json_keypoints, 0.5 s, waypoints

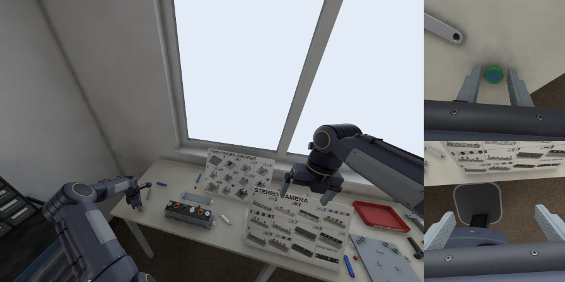R 400 -196 428, 0 0 -100, 0 -100 0, 110. L 438 563 20, 0 0 -100, -73 -69 0, 35. Base. Camera 59 23 830, 81 20 -55, 24 -97 0
{"right": {"points": [400.2, -195.9, 548.5, 399.9, -131.0, 428.4, 399.9, -261.0, 428.6]}, "left": {"points": [437.7, 562.6, 139.7, 417.7, 543.4, 19.7, 458.0, 581.6, 19.7]}, "base": [0.0, 0.0, 0.000]}

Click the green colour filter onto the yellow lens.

{"right": {"points": [400.2, -196.1, 548.5, 400.0, -131.1, 428.5, 400.0, -261.1, 428.5]}, "left": {"points": [438.3, 561.3, 140.4, 430.6, 555.0, 20.3, 445.5, 569.0, 20.4]}}
